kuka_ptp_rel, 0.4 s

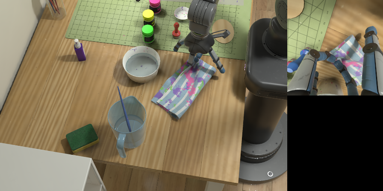R joints 63 67 88 141 104 -72 -173, 315 77 40, 0 0 -100, 38 93 0, 1, tips 0 -9 133, 101 0 140, -1 8 133, -89 0 145. Camera 278 918 1226, 15 -48 -86, -98 -19 -6

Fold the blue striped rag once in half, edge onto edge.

PTP_REL {A1 0.15, A2 0.46, A3 -0.81, A4 -0.88, A5 -0.36, A6 0.45, A7 0.35}
GRIP(0.4)
